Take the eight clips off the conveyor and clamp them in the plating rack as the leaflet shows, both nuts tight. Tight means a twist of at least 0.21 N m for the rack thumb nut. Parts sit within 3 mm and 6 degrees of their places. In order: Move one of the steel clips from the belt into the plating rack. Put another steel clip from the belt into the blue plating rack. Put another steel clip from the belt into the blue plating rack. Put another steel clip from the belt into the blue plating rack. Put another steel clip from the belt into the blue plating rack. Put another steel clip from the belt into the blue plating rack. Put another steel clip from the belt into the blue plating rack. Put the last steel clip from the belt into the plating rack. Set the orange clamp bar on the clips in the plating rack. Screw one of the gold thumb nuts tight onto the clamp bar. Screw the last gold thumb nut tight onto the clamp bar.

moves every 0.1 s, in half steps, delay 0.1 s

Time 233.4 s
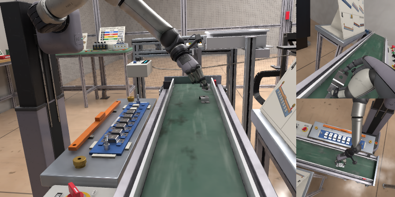C515 R542544452548588501501500400031t513510605i512570605m505538553r491536547e461461472

R499500502500504500500
R499502502
R499500502500502500500
hold
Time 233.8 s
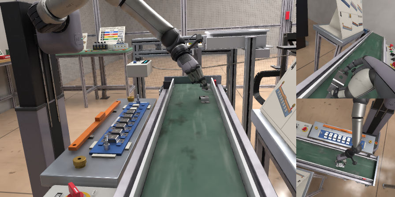C515 R542544452548588500498500400031t513510605i512570605m505538553r491536547e461462473

hold
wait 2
R496496501498498501500
hold
hold
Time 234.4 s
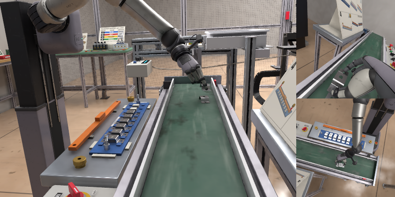C515 R542544452548588499498500400031t513510605i512570605m505538553r491536547e461462473

R499498502
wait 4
R499496502499498498500
hold
hold
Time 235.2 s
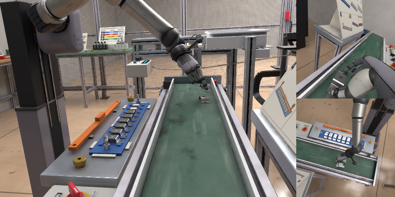C515 R542544452548588499499500400031t513510605i512570605m505538553r491536547e461462473

R499498502
hold
hold
R499498502500498500500
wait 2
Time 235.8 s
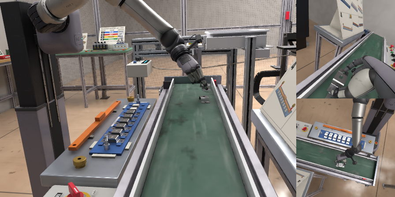C515 R542544452548588500500500400031t513510605i512570605m505538553r491536547e461461473

hold
hold
R497496503500502500500
hold
hold
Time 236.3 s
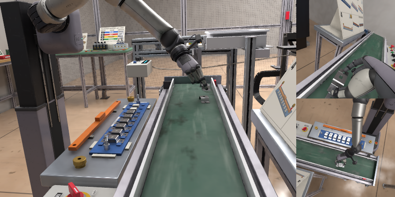C515 R542544452548588500500500400031t513510605i512570605m505538553r491536547e461461472

hold
hold
R499498502500502500500
hold
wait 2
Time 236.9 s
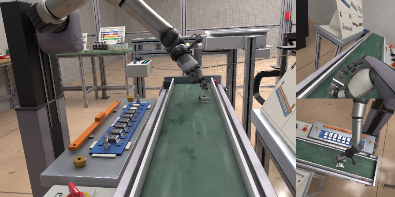C515 R542544452548588499499500400031t513510605i512570605m505538553r491536547e461461473

hold
R501498502
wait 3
R497496503
hold
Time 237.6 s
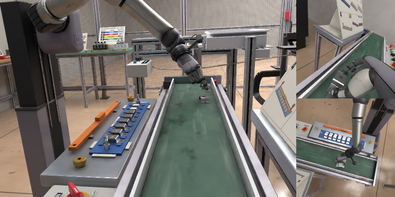C515 R542544452548588499499500400031t513510605i512570605m505538553r491536547e461462473

hold
hold
R499498504498498501500
R499498504498496501500
hold
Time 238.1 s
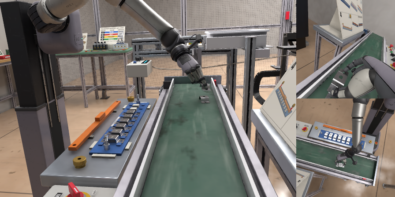C515 R542544453548588499499500400031t513510605i512570605m505538553r491536547e461461473

hold
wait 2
R498496501
hold
hold
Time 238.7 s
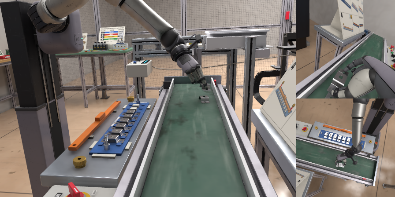C515 R542544452548588500500499400031t513510605i512570605m505538553r491536547e461461473

hold
R499498502502502499500
R499498502502504499500
hold
hold
